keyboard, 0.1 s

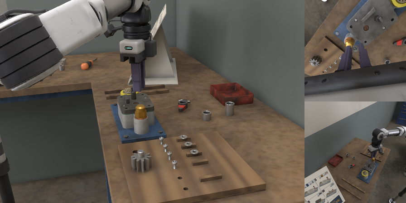R -42 253 776, -1 100 0, 30 0 95, 17. Base. Camera 383, -1 36 93, 100 3 0

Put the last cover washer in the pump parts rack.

> d12 f1 s17 q2 x5
